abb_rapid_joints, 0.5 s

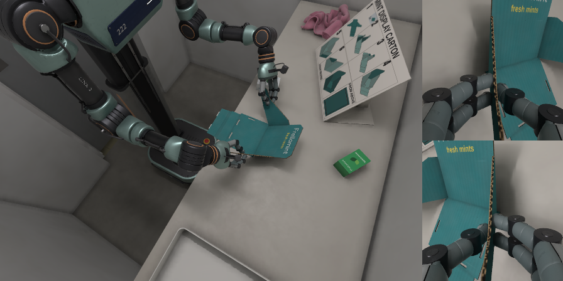R joints 3 4 98 39 -75 74, 524 -128 89, 39 56 -73, 36 -82 -43, 0, tips 0 -9 144, 12 6 146, -12 6 145. L joints 2 4 99 38 -75 74, 524 128 91, 40 -55 -73, -36 -83 43, 0, tips 0 9 144, 12 -6 145, -12 -6 146. Torso joints 851. Base. Camera 633 -402 796, -29 35 -89, 87 48 -10
T_ROB_R: MoveAbsJ [2.7,3.9,97.8,39.1,-75.0,73.7], vmax, fine, tool0;
T_ROB_R: g_MoveTo 0.0;
T_ROB_R: Set_thumb [0.0,-8.6,144.4];
T_ROB_R: Set_index [11.5,5.5,145.6];
T_ROB_R: Set_middle [-11.5,5.6,145.4];
T_ROB_L: MoveAbsJ [2.5,3.7,98.6,38.3,-75.1,74.1], vmax, fine, tool0;
T_ROB_L: g_MoveTo 0.0;
T_ROB_L: Set_thumb [0.0,8.8,144.1];
T_ROB_L: Set_index [11.5,-5.5,145.4];
T_ROB_L: Set_middle [-11.5,-5.6,145.6];
Set_torso [851.2];
Set_base [0.0,0.0,0.0];

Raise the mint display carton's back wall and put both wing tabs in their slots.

T_ROB_R: MoveAbsJ [1.2,2.2,99.3,36.1,-75.5,71.9], vmax, fine, tool0;
T_ROB_R: Set_thumb [0.0,11.0,133.7];
T_ROB_R: Set_index [11.5,-10.3,138.2];
T_ROB_R: Set_middle [-11.5,-9.0,137.9];
T_ROB_L: MoveAbsJ [0.8,1.9,100.0,35.5,-75.3,72.6], vmax, fine, tool0;
T_ROB_L: Set_thumb [0.0,-9.0,134.0];
T_ROB_L: Set_index [11.5,9.0,138.7];
T_ROB_L: Set_middle [-11.5,9.1,138.5];
Set_base [0.1,0.1,0.0];
